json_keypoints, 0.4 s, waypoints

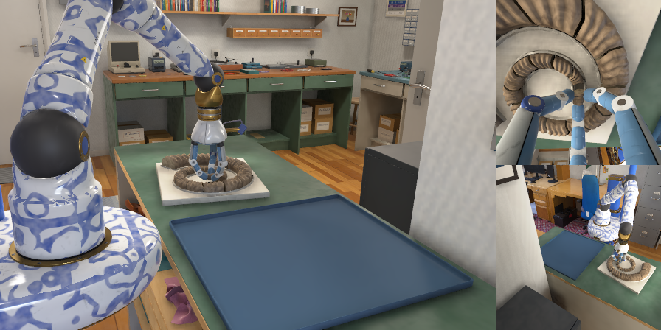R 437 325 45, 0 0 -100, -54 -84 0, 13, tips 0 -15 147, 14 8 147, -11 6 146. Base. Camera 78 -716 441, 39 86 -32, 91 -41 2
{"arm": {"points": [437.5, 325.2, 165.2, 446.1, 338.7, 45.2, 428.4, 311.0, 45.3], "thumb": [0.0, -14.6, 146.9], "index": [13.7, 8.2, 146.8], "middle": [-11.0, 6.3, 145.9]}, "base": [0.0, 0.0, 0.000]}

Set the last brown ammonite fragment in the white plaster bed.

{"arm": {"points": [437.7, 323.4, 159.5, 443.0, 331.9, 39.5, 432.2, 315.1, 39.5], "thumb": [0.0, -9.3, 144.7], "index": [7.2, 1.8, 143.1], "middle": [-8.0, 5.3, 144.9]}, "base": [0.1, 0.1, 0.000]}
